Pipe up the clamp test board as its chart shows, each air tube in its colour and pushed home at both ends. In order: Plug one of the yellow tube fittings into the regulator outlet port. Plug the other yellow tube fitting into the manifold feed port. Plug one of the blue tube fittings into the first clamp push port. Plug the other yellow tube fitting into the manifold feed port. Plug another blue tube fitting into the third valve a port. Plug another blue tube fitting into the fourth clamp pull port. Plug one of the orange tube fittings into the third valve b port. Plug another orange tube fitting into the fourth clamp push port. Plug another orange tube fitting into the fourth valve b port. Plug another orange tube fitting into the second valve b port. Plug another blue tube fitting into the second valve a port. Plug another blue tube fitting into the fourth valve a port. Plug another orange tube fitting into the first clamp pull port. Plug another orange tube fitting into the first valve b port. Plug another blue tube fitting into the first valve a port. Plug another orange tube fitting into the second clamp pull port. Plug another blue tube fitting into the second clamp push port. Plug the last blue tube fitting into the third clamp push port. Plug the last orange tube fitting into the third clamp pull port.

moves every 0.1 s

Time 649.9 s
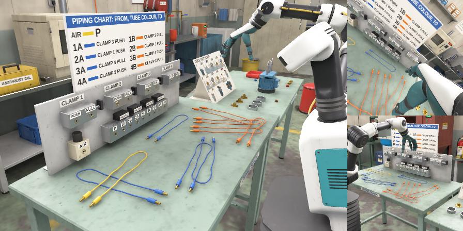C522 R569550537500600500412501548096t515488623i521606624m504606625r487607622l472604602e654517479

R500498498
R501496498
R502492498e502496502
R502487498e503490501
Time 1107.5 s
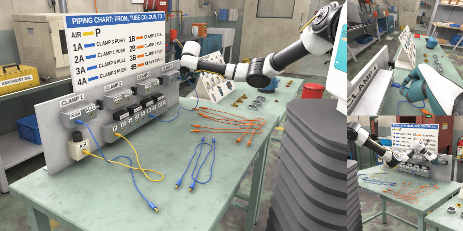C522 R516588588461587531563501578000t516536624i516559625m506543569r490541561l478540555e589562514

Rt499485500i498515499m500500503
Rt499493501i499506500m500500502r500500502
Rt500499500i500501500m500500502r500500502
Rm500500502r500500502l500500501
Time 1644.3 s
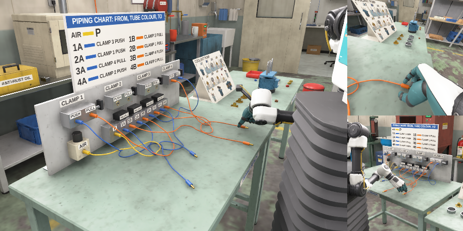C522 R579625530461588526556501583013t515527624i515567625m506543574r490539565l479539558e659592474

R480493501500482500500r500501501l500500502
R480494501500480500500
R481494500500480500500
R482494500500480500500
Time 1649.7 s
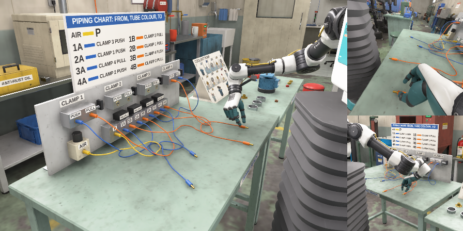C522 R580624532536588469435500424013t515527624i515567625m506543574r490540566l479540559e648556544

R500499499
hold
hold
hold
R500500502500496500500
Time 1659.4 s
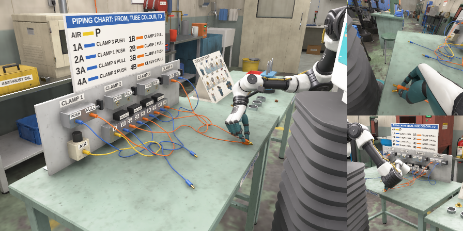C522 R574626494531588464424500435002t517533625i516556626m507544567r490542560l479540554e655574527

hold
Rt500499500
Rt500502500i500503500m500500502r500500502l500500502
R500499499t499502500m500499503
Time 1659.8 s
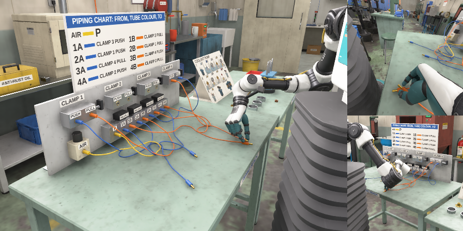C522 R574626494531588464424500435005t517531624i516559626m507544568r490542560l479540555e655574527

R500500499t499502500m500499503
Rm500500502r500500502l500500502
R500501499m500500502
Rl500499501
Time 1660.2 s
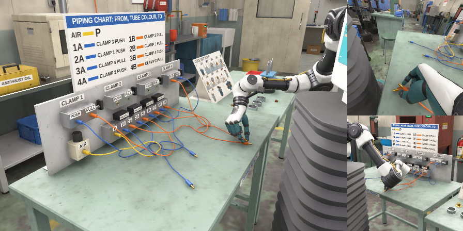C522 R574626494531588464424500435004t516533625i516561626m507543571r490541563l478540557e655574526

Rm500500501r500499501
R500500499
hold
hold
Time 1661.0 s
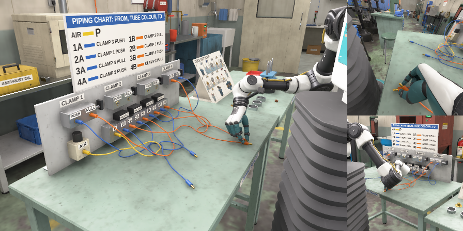C522 R574627494531588464424500435004t516533625i516561626m507543572r490541564l478539557e655575526

Rt499495500i499505500m500500501r500500501l501500501
Rm500500502r500500502
Rl500500502
Rl500500501
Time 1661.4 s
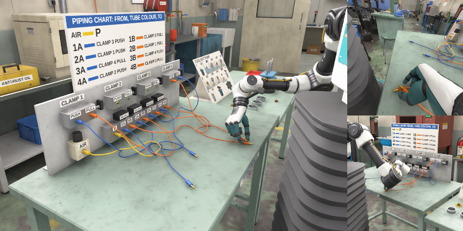C522 R574627494531588464424500435011t515528625i515565626m507543574r490540565l479539559e655575526

hold
hold
R499498501500502500500
R499498503499506499500
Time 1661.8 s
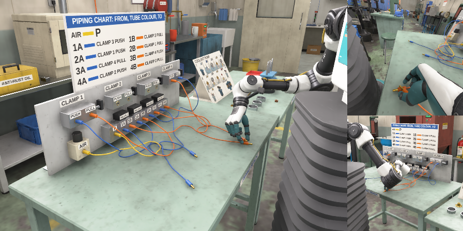C522 R574627494531588464424500436012t515528625i515566626m507543574r490541566l479539559e655574526

R499498505498510499500
R499499506497514498500
R498500508497516498500
R498501508497516498500
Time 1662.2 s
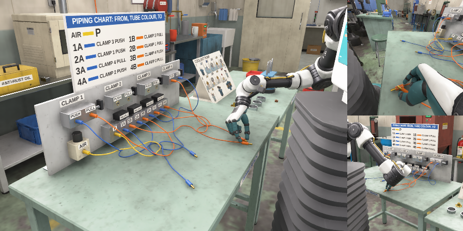C522 R573626497526586455413500451012t515528625i515566626m507543574r490541566l479539559e659568532

R498500505498511499500
hold
hold
hold
hold
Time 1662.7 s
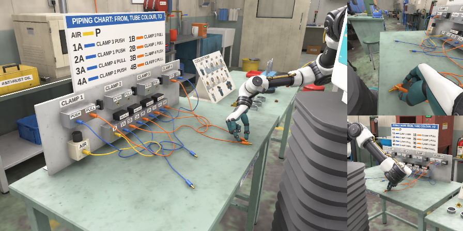C522 R573627498522585451409500459012t515528625i515566626m507543574r490541566l479539559e661566534

hold
R499500499
hold
hold
hold
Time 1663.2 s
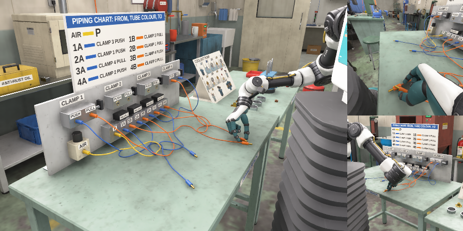C522 R573627498522585451409500459012t515528625i515566626m507543574r490541566l479539559e661566533

R500499501498501499500
R501500503497502498500
R501502504496502498500
R501503503497502498500
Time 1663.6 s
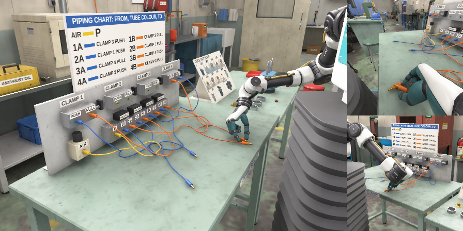C522 R573628500523582447408501462012t515528625i515566626m507543574r490541566l479539559e660565534

R500502502498501499500
R500501500
R500500500499500500500
hold
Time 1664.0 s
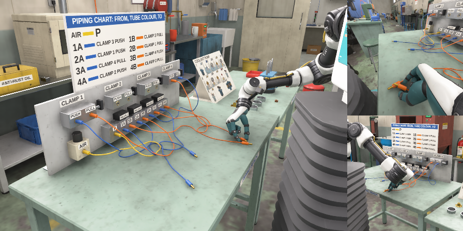C522 R574628500523581445407500462012t515528625i515566626m507543574r490541566l479539559e660565534

hold
hold
R500500499
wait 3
Rt500506500i501494500
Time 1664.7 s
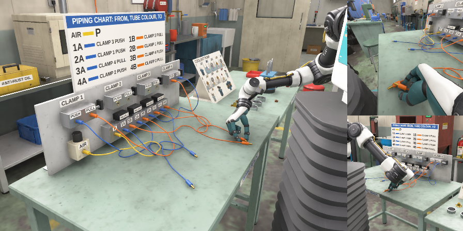C522 R574629500523581445407500462011t515528625i515566626m507543574r490541566l479539559e660565534

hold
Ri501493500
Rt500505500i500494500
Rt500505500i500494500
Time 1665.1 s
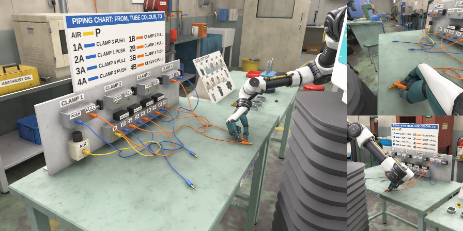C522 R574629500523581445407500462003t515533625i516559626m507543574r490541566l479539559e660565534

Rt500502499i500497499
Rt500506498i501493497m499500499r500500499
Rt501510496i502489495m500500497r500500497l500500497
Rt501508497i502492497l501500497
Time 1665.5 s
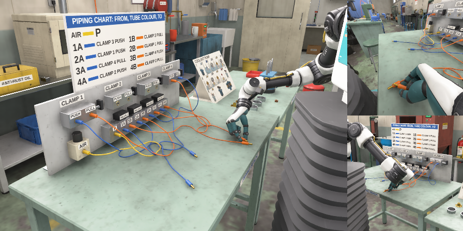C522 R574629500523581445407500462001t515534624i516557625m506543573r490541565l479539559e660565534

Rt501505499i501496499m500500497r500500497
Rt500505499m500500497r500500497l500501498
Rm500500497
Ri500495498m500500497r500501498l500501498
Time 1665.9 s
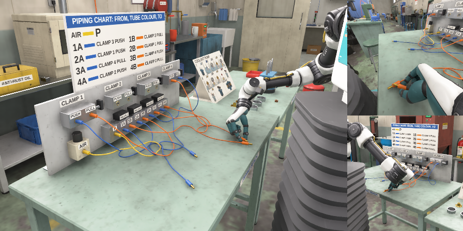C522 R574629500523581445407500462001t515534624i516558626m507543569r490541561l479540555e660565534

hold
hold
hold
hold
hold
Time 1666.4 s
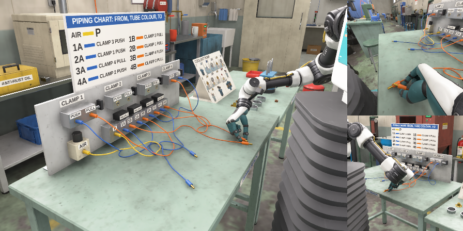C522 R574629500523581445407500462001t515534624i516557625m507543567r490541560l479541554e660565534

Rt500503499i500498499
Rt499500500i500499500
Rt500498500i500502500
Rt500497500i500503500
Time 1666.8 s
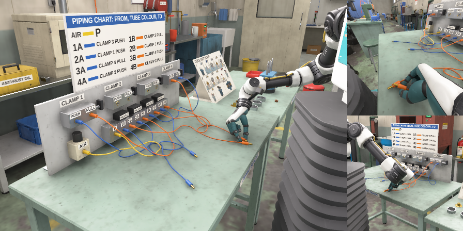C522 R574629500523581445407500462003t515533625i516559625m507543567r490541560l479541554e660565534

hold
Rt500498500
hold
R499498499
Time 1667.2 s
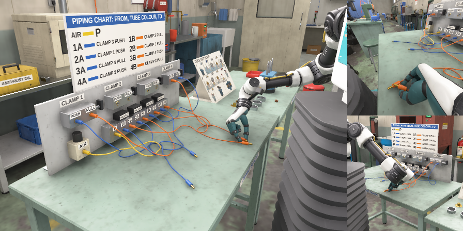C522 R574629500523581445407500462006t515531624i516561625m507543567r490541560l479541554e660565534

hold
Rm500500502r500500502l500499501
Rt500501500i499501500m500501503r500499503l500499502
Rm500501504r500498503l500498503
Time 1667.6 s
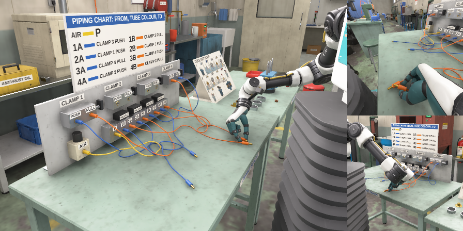C522 R574628500523581445407500462007t515531624i515562625m507544569r490541562l479540556e660565534

Rm500501503r500499503
Rt500503500i500498500m500500504r500500503l500500504
Rt500505500i500495500
Rt500505500
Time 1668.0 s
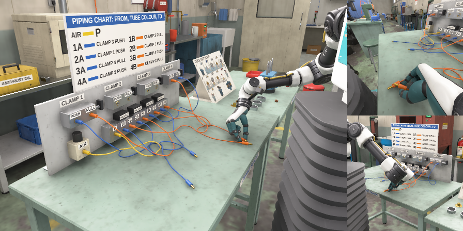C522 R574628500523581445407500462003t515534625i516560626m507544574r490540565l479539560e660565534

Rt500505500i500495500r500500501
Rt501503499i501496499
Rt501507497i501492497m500500499r500500499l500500498
Rt501511496i502488496m500500497r500500497l501500497
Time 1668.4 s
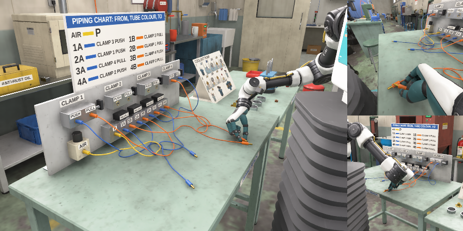C522 R574628500523581445407500462001t515535624i516558626m507544573r490540565l478539559e660565534

Rt501512496i502489496
Rt501512496i502489496m500500497r500500497l501501497
Rm500500497r500500497
Rm500500497l500500498
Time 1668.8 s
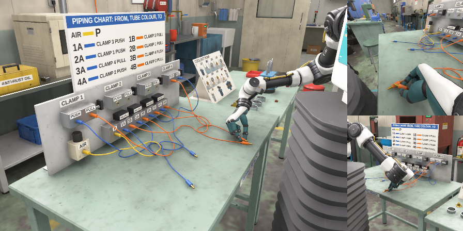C522 R574628500523581445407500462000t515536624i516558625m507544569r490540561l479540556e660565534

Rm500500497r500500497l500500498
hold
Rm500500497r500501497l500501498
hold
Rm500500497r500501498l500501498
hold
R500497499
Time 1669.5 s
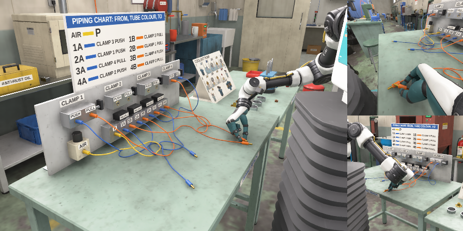C522 R574628500523581445407500462000t515536624i516558625m507544564r490541557l479541552e660565534

R500496499m500501498r499501499l500501499
R499495499
R499494499
R499492499r500502499
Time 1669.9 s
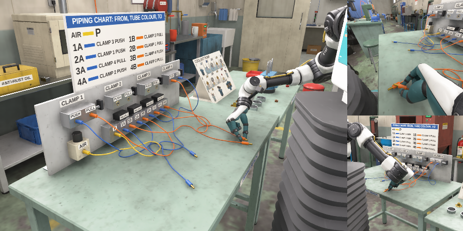C522 R574627500523581445407500462001t515536624i516558625m507545562r490542556l478542551e660563536

R500492499
hold
hold
hold
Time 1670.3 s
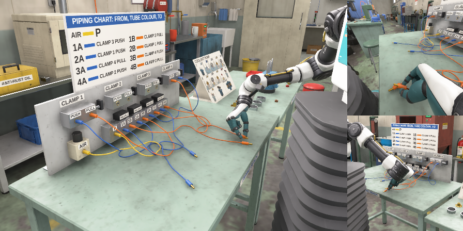C522 R574625500523581445407500462001t515536624i516558625m507545562r490543556l478542551e660561537

R494496500500502499500t502513496i502487495
R488493502500505499500t502514496i502486495
R483490503501510499500
R481489505501514498500
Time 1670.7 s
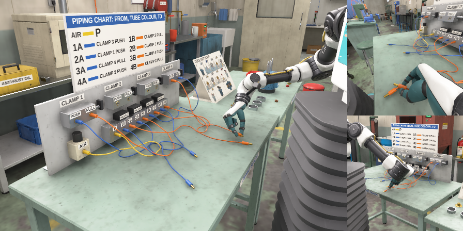C522 R569622501518581444404502472001t515536624i516558625m507545562r490543556l478542551e659561538

R483488506501516498500
R484488506501517498500
R486489506501517498500
R488490506501516498500
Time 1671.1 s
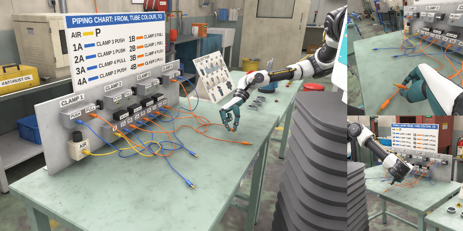C522 R562618504507581441400506495001t515536624i516558625m507545562r490543556l478542551e660559539

R489490506501516498500
R490490506501517497500
R490491505501517498500
R490491505501517498500
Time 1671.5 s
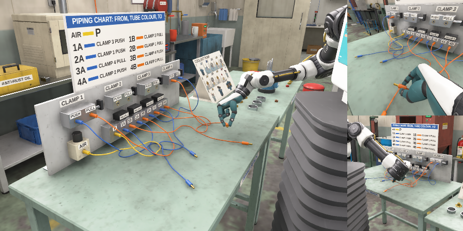C522 R558615507496581442402508518001t515536624i516558625m507545562r490543556l478542551e663559538

R491491505501517498500
R491491506501517498500
R491492506501517498500
R491492506501517497500
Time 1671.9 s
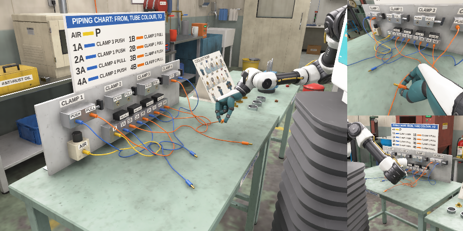C522 R554612510485582445410511542001t515536624i516558625m507545562r490543556l478542551e664564534

R491492507501517497500
R491492507502517498500
R491492508502516498500
R491492509501517498500
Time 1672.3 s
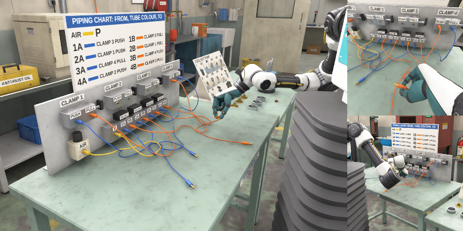C522 R550608514475584452423513562001t515536624i516558625m507545562r490543556l478542551e663572526

R492492510501517497500
R492492511501517497500
R492491511501516498500
R493492512502516498500
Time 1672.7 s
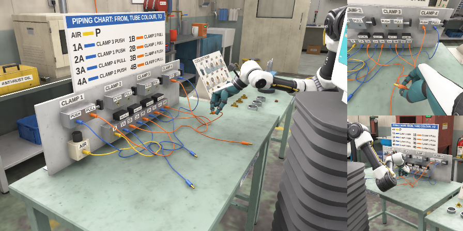C522 R547605520467585459440515579001t515536624i516558625m507545562r490543556l478542551e657579519

R494493514502516498500
R495493516501516497500
R498495517501515497500
R500496517501513498500
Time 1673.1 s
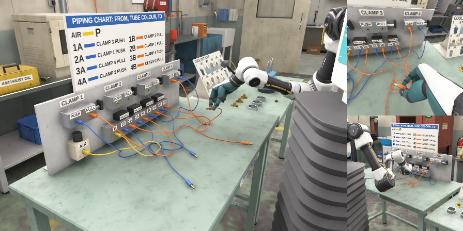C522 R545604526463587467457515589001t515536624i516558625m507545562r490543556l478542551e651583515

R501498514501509499500
R502498511501506499500
hold
hold
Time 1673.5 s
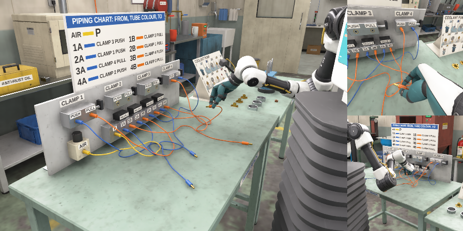C522 R546603531461588472466515593001t515536624i516558625m507545562r490543556l478542551e650582517

hold
hold
B501503500
B505511500
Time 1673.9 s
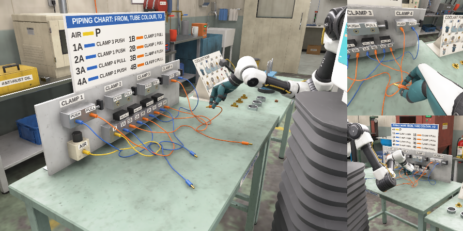C522 R546603531461588472466515593001t515536624i516558625m507545562r490543556l478542551e650582516

R499499498 B509523501
B514534502
B518544502
B521551502
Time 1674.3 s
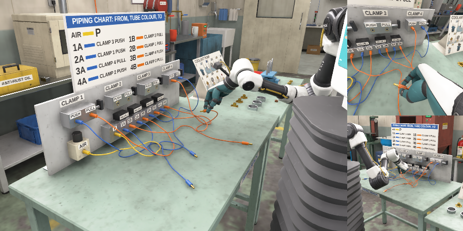C522 R536603514461588471466515593001t515536624i516558625m507545562r490543556l478542551e642583502

B523556502
B525558502
B524557502
B522554503
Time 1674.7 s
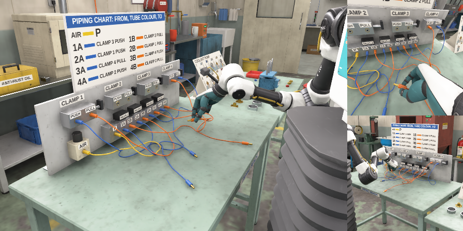C522 R522603490461588471465515593001t515536624i516558625m507545562r490543556l478542551e628582480

B519547502
B516540502
B512529501
B508517501
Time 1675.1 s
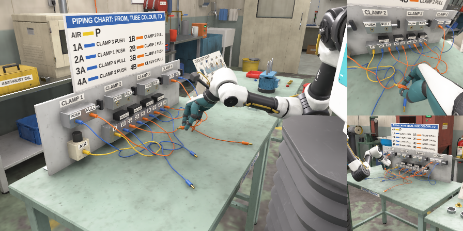C522 R513603475462588471465515592001t515536624i516558625m507545562r490543556l478542551e619582464

hold
hold
hold
hold
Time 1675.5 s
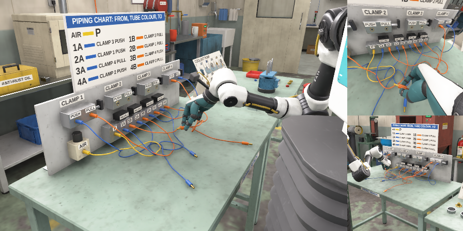C522 R513604476462588471465515592001t515536624i516558625m507545562r490543556l478542551e618582463

hold
hold
hold
hold
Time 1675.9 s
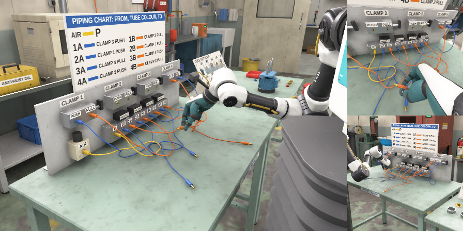C522 R513603475461588471465515592001t515536624i516558625m507545562r490543556l478542551e618582462

hold
hold
hold
hold
hold
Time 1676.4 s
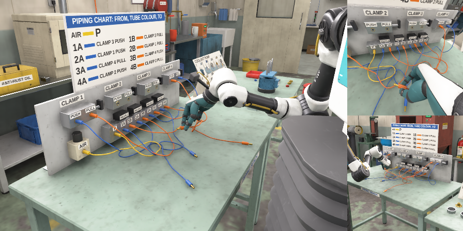C522 R513603475462588471465515592001t515536624i516558625m507545562r490543556l478542551e618582462

hold
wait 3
R496496503499502500500
R492493507497505500500
R487490511495509500500
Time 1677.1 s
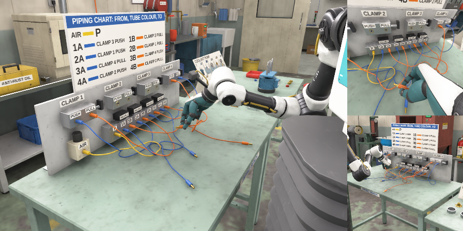C522 R511602476461587470468517593001t515536624i516558625m507545562r490543556l478542551e616582464

R484488513494512500500
R483489512493514500500
R484490510493514500500
R485491509493514499500
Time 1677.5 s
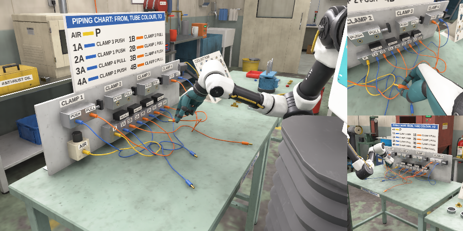C522 R505599481456584470483525595001t515536624i516558625m507545562r490543556l478542551e606582465

R486491510493515499500
R486493509493515500500
R486493508493514500500
R487493507493514500500
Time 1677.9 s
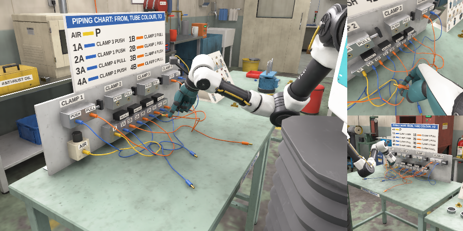C522 R499596485450581471503535594001t515536624i516558625m507545562r490543556l478542551e594582463

R487492507493514500500
R487492508493514500500
R486492507493514500500
R485492507493515500500
